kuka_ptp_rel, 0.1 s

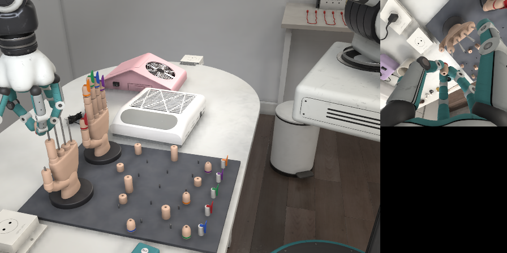R joints -44 55 52 0 73 -148, 568 500 231, -1 -1 -100, -98 -21 1, 10, tips 0 -12 145, 90 -29 145, 8 11 146, -8 10 146, -90 -29 145. Torso joints 683. Camera -13 907 598, 44 -74 -50, -86 -51 -1

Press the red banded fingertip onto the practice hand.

PTP_REL {A1 -0.09, A2 1.26, A3 -0.20, A4 -0.21, A5 -1.01, A6 -0.43}
GRIP(12.5)
